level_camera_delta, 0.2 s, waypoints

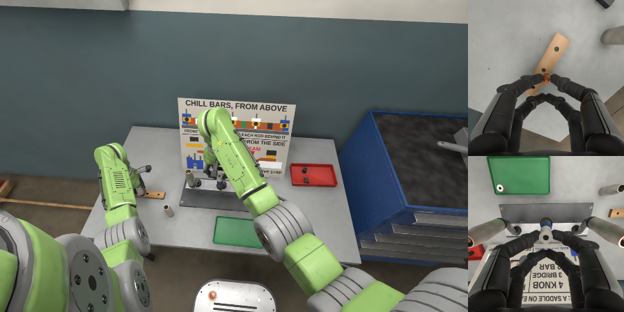R -49 670 396, 0 100 0, -100 0 8, 13, tips 18 -14 146, 18 15 146, -18 5 146, -18 -5 146. L -394 819 394, 0 100 0, 41 0 -91, 9, tips 19 13 146, 18 -12 147, -18 -6 145, -18 6 145. Base. Head 5 55. Camera 1647, 0 82 57, 100 0 0

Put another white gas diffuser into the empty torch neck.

R500503499500500500487t500512495i500482493m500480489r500519490 L500500500500500500491t500491496i502513495m500511495r500489495 B500500500 E500500
